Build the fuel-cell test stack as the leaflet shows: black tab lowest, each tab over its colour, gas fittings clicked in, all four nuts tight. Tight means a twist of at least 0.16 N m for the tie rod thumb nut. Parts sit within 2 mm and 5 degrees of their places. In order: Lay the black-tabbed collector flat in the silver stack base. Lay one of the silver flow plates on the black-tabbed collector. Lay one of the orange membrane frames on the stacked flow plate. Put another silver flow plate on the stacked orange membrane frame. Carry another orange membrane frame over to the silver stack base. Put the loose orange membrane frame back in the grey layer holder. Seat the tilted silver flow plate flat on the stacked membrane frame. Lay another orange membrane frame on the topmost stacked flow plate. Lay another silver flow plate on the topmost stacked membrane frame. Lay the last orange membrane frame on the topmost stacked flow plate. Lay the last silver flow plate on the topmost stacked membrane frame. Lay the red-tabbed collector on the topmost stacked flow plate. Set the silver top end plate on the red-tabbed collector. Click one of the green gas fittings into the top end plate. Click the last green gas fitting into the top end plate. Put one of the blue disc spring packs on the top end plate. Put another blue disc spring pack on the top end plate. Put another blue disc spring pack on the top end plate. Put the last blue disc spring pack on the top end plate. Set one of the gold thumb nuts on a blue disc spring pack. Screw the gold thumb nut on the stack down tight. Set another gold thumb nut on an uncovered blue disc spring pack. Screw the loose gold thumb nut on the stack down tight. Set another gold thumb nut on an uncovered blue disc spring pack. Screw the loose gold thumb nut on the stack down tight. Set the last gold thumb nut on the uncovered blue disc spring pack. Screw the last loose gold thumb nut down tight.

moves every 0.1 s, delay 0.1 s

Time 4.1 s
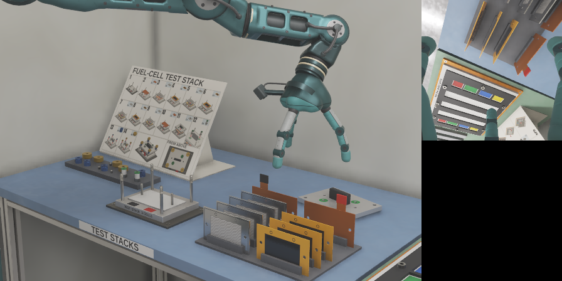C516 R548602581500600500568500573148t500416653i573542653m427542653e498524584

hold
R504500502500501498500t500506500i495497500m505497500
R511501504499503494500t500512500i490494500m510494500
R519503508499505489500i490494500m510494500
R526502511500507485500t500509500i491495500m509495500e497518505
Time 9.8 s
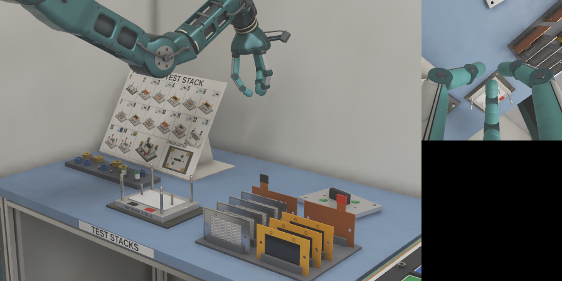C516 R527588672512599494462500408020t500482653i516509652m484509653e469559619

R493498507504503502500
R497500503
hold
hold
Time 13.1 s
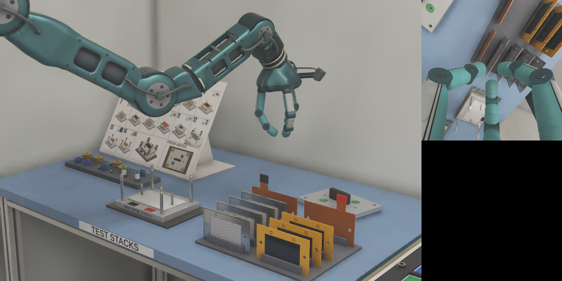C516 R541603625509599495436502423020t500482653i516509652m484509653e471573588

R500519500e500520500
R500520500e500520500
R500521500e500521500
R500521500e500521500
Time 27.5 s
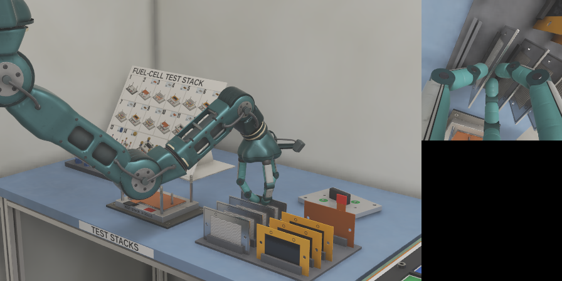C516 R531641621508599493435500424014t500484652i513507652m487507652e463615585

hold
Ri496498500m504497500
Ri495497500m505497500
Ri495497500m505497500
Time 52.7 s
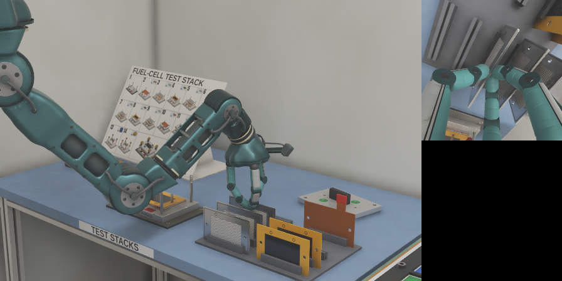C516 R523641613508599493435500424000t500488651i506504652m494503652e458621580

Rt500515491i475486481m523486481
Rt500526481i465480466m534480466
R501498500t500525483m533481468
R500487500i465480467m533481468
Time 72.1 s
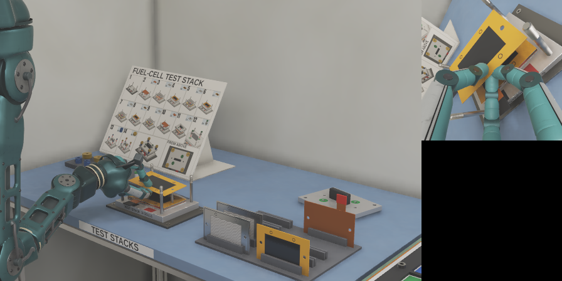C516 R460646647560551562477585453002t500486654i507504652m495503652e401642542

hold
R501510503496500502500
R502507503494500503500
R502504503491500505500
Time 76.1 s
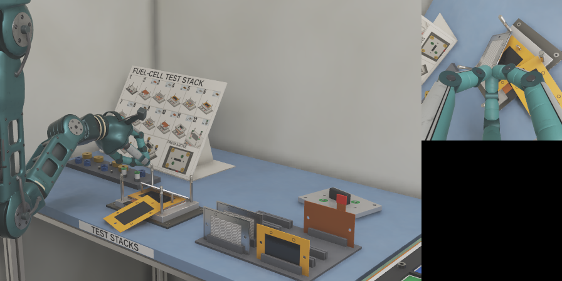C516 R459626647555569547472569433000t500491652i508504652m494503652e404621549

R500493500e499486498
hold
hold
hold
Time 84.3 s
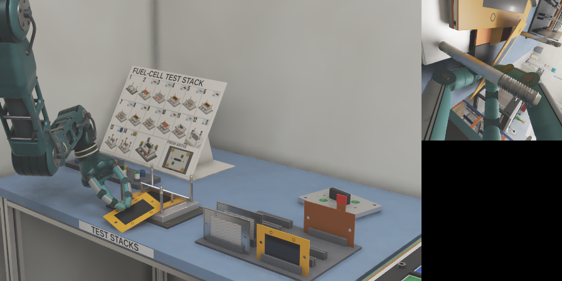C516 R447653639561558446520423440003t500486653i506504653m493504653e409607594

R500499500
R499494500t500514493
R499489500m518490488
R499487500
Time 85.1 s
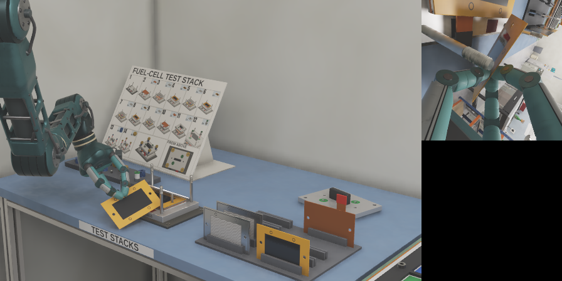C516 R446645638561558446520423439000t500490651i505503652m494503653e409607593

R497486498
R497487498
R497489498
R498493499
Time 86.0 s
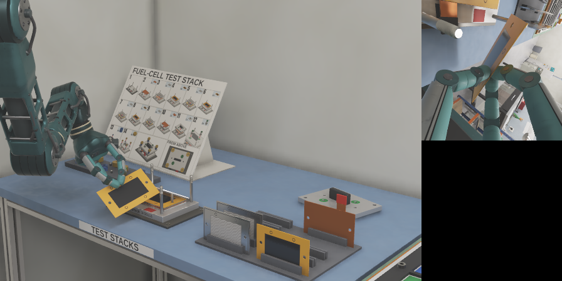C516 R444638638561558446520423440000t500490651i505503652m494503653e409606596

R497477531505502504500
R502474535507503505500
R516474529508508505500
R531476518509513505500
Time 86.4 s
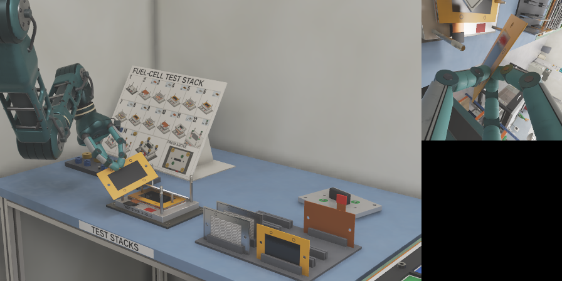C516 R444627651554567448522430432000t500490651i505503652m494503653e412598609

R541481506509515505500
R544486499510515505500
R544488495511515504500
R543489494511514504500
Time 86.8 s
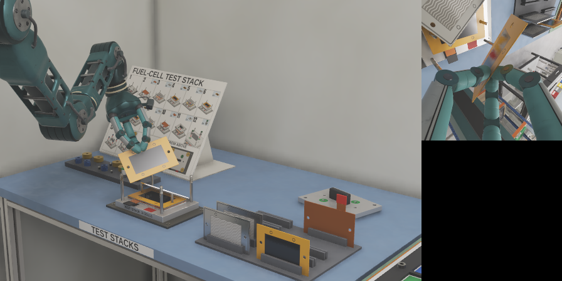C516 R459621654538576448512440421000t500490651i506503652m494503653e422593613

R543491492511514504500
R543493491511515503500
R542495488511515503500
R542496486511514503500
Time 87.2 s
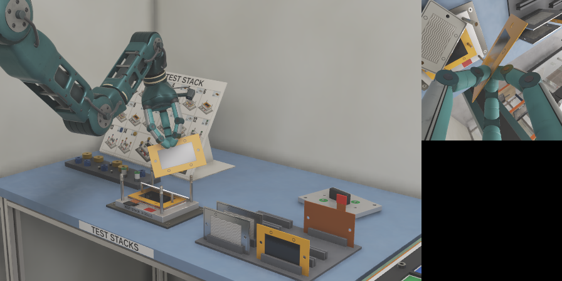C516 R477617652522586455496454411000t500490651i506503652m494503653e436589611

R541499483511514502500
R540501481512514502500
R538503478512514502500
R537505476511515501500
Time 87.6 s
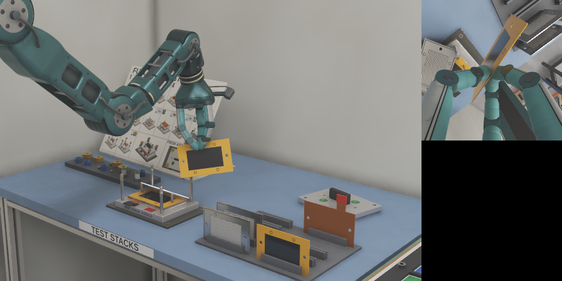C516 R498617644507595469475472407000t500490651i506503652m494503653e450588602

R537508475511515501500
R536510473511515501500
R536511471511515501500
R535513471510515500500
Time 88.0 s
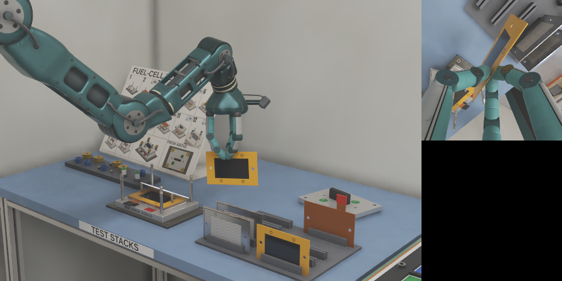C516 R512620635500598482457484411000t500490651i506503652m494503653e457588594

R533519473509515500500
R529525476509515501500
R519527485506509500500
R508525494502504499500
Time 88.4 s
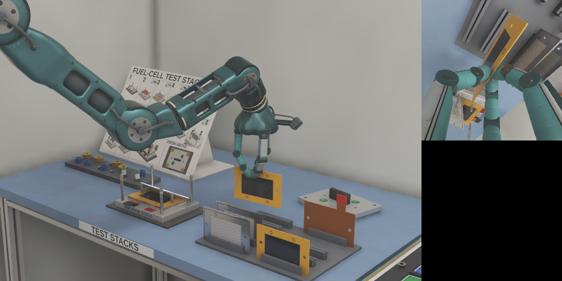C516 R527628624495600498437495422000t500490651i506503652m494503653e462589584

R501515499
hold
hold
hold
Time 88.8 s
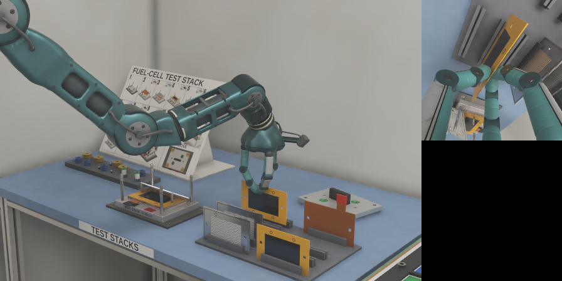C516 R529635623496600500434497425000t500490651i506503652m494503653e461590582

R500504501499500501500
R500508501499499501500
R500509501
R500509500
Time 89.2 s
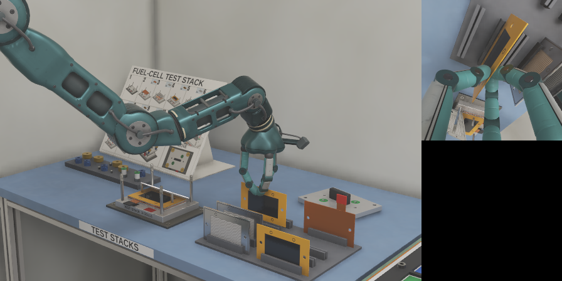C516 R529637623495600499435496424000t500490651i506503652m494503653e461590582

R500509500
R500509500
R500506500
hold
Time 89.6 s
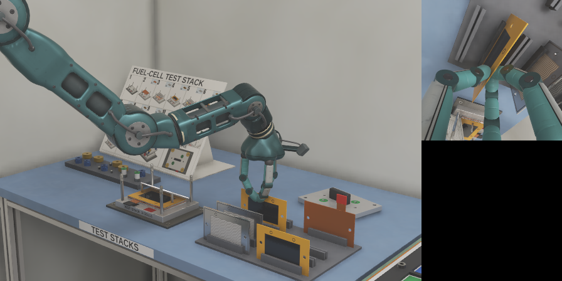C516 R529641623495600499435496424000t500490651i506503652m494503653e461591582

hold
hold
Rt500505498i492496496m509495495
Rt500501500i499500500m501500500
Rt500499500i501500500m499500500
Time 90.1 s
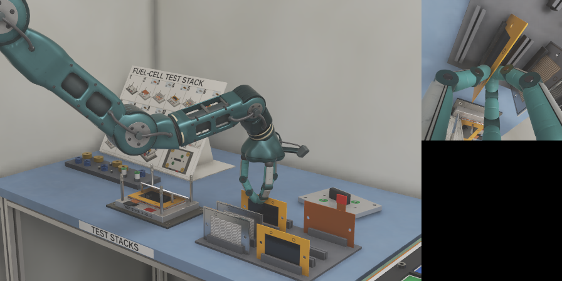C516 R529642623495600499435496424000t500489652i506503652m494503653e461591582

Rt500499499i501501499m499501499
Rt500498499i502501499m498501499
Rt500498499i502501499m498501499
Rt500493500i506504500m492504500
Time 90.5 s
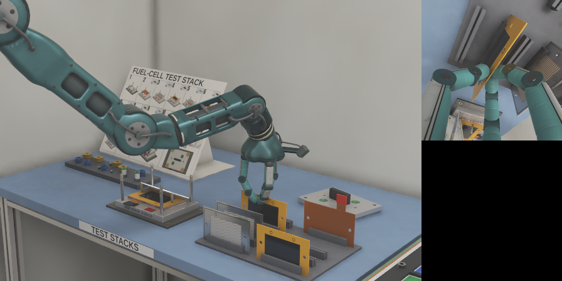C516 R529642623495600499435496424005t500487651i508505651m492505652e461591582

Rt500494501i506504501m493504500
Rt500497501
Rt500501501i503502501
R500495500
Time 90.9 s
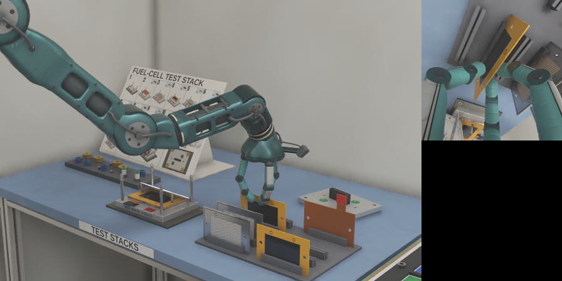C516 R529642623495600499435496424018t500481652i514508652m485508652e461591582

R501487500
R495482503t500501500m501500500
R484483508
R472485514501498500500
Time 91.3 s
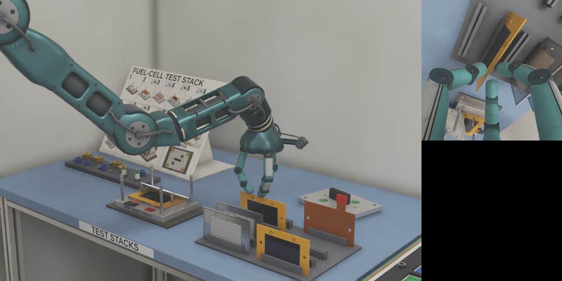C516 R527636624495600499435496424017t500483652i515508652m485509653e461590582

R464485518504494499500
R459486520508491497500
R457486520511490496500
R459487519513490497500
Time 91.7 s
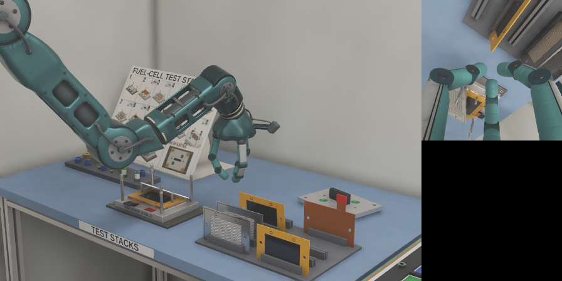C516 R511629632499600507443505418017t500484652i515508652m486508652e451598582

R461488518515490497500
R462488518516491497500
R463488518517492498500
R463488518517493499500
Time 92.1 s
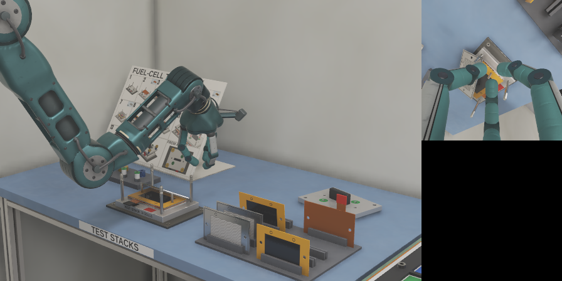C516 R494623640502595530456527415017t500484652i515508652m486508652e439606577

R462487518517493500500
R462486518517493500500
R461486520516493501500
R464487519513493502500
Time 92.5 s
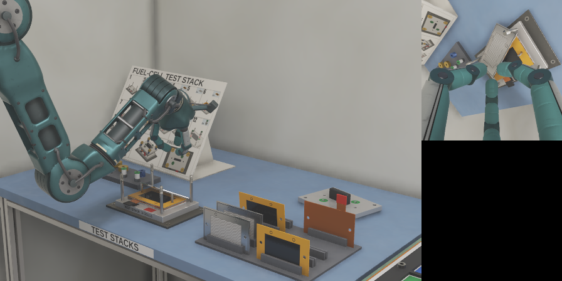C516 R474616649497583555466551421017t500484652i515508652m486508652e425613570

R472490515509493501500
R482494510505495501500
hold
hold
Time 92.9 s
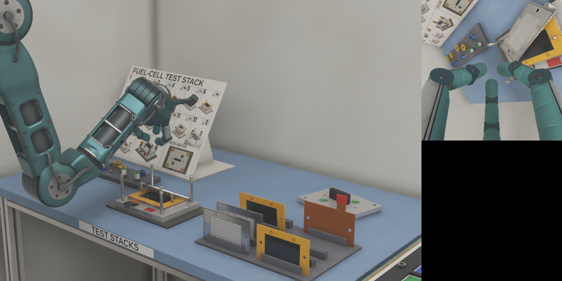C516 R465613654491578562470557423017t500484652i515508652m486508652e422613569

hold
hold
hold
R500504500e499504500
R500511500e499511500
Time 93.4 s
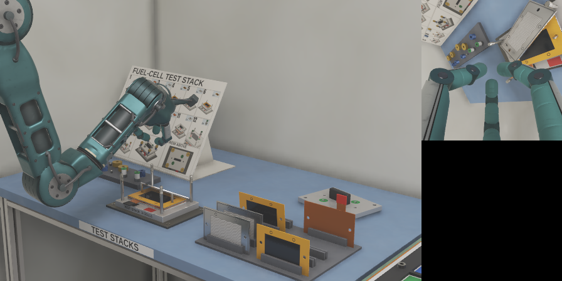C516 R465613654491578562470557424017t500484652i515508652m486508652e422614569

R500518500e499518500
R500523500e498521499
R500525500e498521498
R500523500e498521499
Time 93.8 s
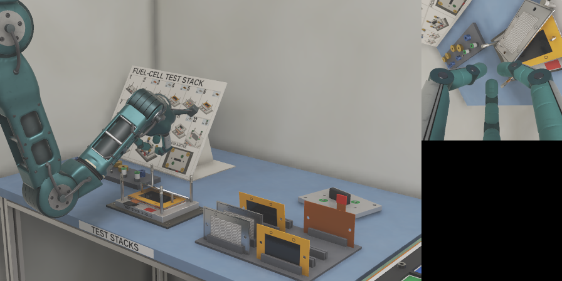C516 R465622654491578562470557424017t500484652i515508652m486508652e421622569

R500520500e499521500
R500520500e500521500
R500520500e500521500
R500521500e500521500
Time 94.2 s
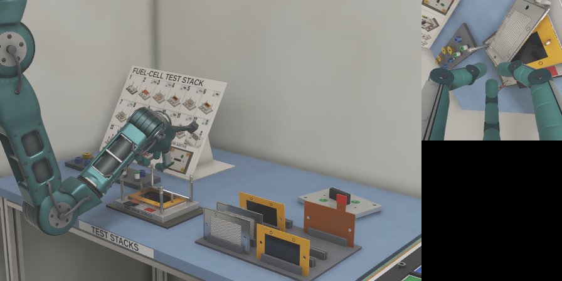C516 R465631654491578562470557424017t500484652i515508652m486508652e421629569

R500520500e500521500
R500517500e501520501
R500512500e502518502
Re502510501
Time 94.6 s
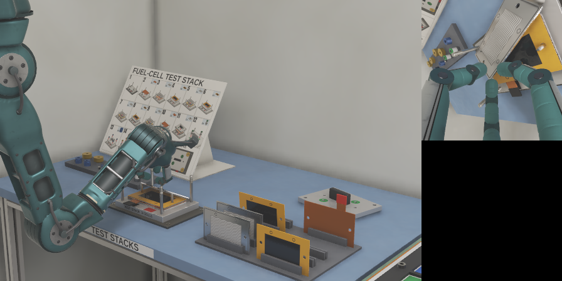C516 R465639654491578562470557424017t500484652i515508652m486508652e421639569

hold
hold
hold
hold
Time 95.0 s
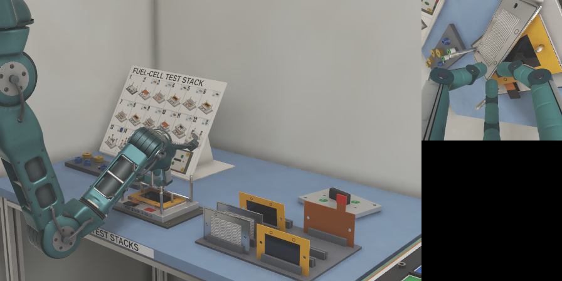C516 R465641654491578562470557424017t500484652i515508652m486508652e422641569

R500505500
R500509500
R500511500
R500511500
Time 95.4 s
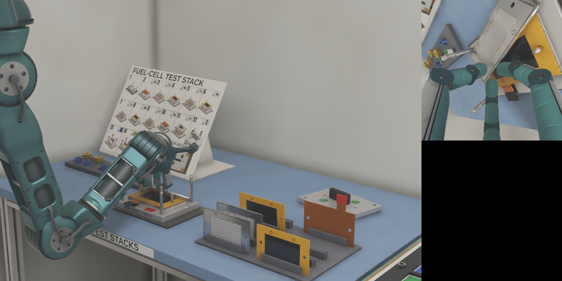C516 R465643654491578562470557424017t500484652i515508652m486508652e421641569

R500511499
R500509500
R500506502
R500503504
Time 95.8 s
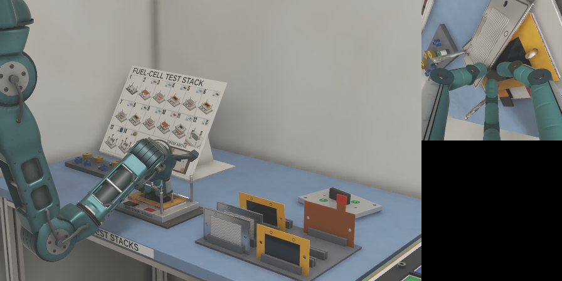C516 R465648654491578562470557424017t500484652i515508652m486508652e420642567

R500502504
R500502505
R501502505
R501501504
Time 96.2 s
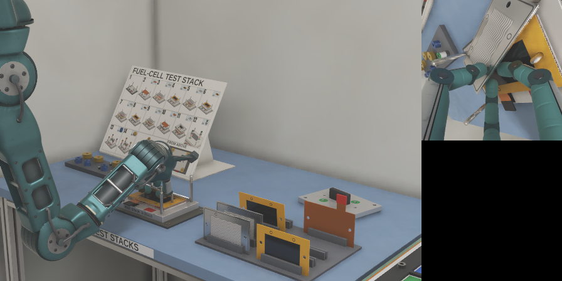C516 R465648656491578562470557423017t500484652i515508652m486508652e420642568

R500501502
hold
hold
hold
R500498501
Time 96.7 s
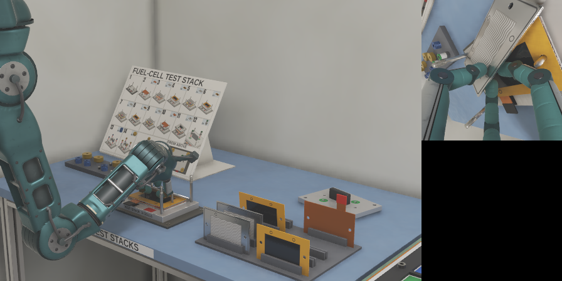C516 R465649657491578562470557424017t500484652i515508652m486508652e420641568

R501495502
R501494501
R500494501
Ri499500500
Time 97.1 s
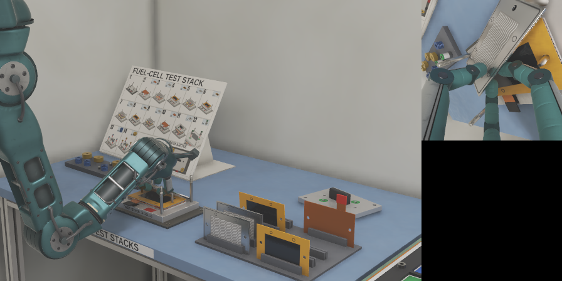C516 R466647657491578562470557424017t500484652i515509653m485508652e421641569

hold
hold
Rt500504500i495497500m504497500
hold
Rt500505500i495497499m505497500
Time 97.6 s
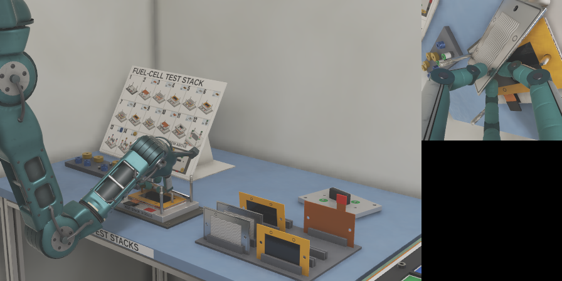C516 R465646657491578562470557424014t500485652i513508653m487508653e421641569

Rt500505500i494497499m505497500
Rt500499500i494497499m505497500
Rm505497499
Rt500499499i493496499m506497499
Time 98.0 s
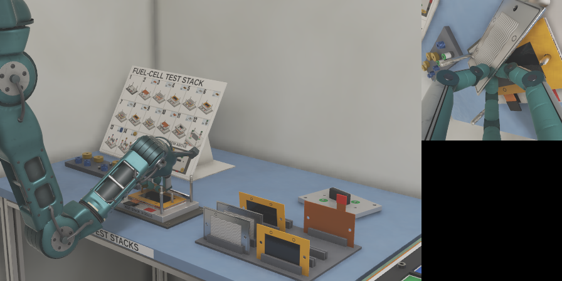C516 R465646657491578562470557424007t500487653i510506654m491505654e421641569

Rt500512495i487493492m512493492
Rt500522489i477487482m523487482
Rt500528483i469482471m531482471
R499497499501501499500
R497492496505502498500i471483473m529483473
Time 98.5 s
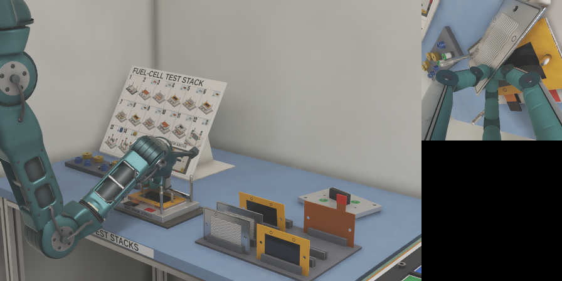C516 R465646658491578562470557424000t500489652i506503652m495503652e421641569

R496488494508502498500
R496486494509502498500
R496485495509502498500
R498485496509503498500i472484474
